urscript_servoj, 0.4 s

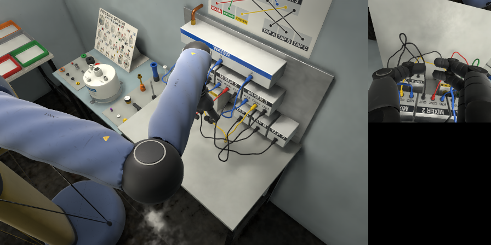R joints 90 67 -100 109 -73 -8 28, 709 -470 1090, 14 3 -99, -22 98 0, 15, tips 0 -19 159, 15 18 160, -15 17 160. Torso joints 925. Base. Camera 254 -969 1961, 35 49 -80, 76 -64 -6
servoj([1.5698, 1.1652, -1.7479, 1.8963, -1.2742, -0.1379, 0.4921])
rq_move(230)
set_thumb([0.000, -0.019, 0.159])
set_index([0.015, 0.018, 0.160])
set_middle([-0.015, 0.017, 0.160])
set_torso([0.925])
set_base([0.000, 0.000, 0.0000])

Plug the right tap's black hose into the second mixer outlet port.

servoj([1.5696, 1.2083, -1.7354, 1.9577, -1.2849, -0.1524, 0.5310])
rq_move(231)
set_thumb([0.000, -0.020, 0.159])
set_middle([-0.015, 0.018, 0.160])
set_base([0.000, 0.000, 0.0007])
